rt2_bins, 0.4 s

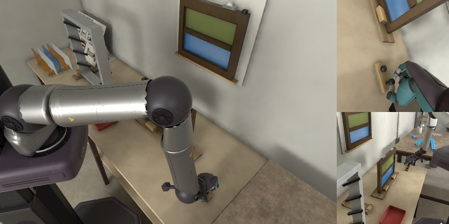R 552 -83 30, 34 -19 -92, 49 87 0, 6, tips 17 32 106, 18 61 108, 6 44 63, -10 41 57, -22 41 51. Camera 316 -446 845, 15 72 -68, 98 -20 0

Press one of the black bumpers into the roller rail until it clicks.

0 128 128 134 128 128 128 255 128 128 128 128 128 128 128 128 128 128 129 127 128 128 128
